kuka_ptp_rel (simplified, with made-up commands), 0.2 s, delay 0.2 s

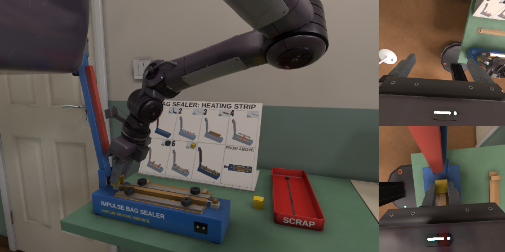R joints 65 32 -97 107 -51 -18 64, 364 27 95, 1 42 -91, 100 -2 0, 23. L joints 139 44 -132 97 -82 32 132, 494 289 401, 0 0 -100, 0 -100 0, 110. Torso joints 832. Base. Camera -130 -349 341, 92 33 -18, 34 -94 0

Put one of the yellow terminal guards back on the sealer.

R: PTP_REL {A1 -0.14, A2 -0.05, A3 -0.09, A4 -0.25, A5 0.20, A6 0.00, A7 -0.25}
R: GRIP(17.3)
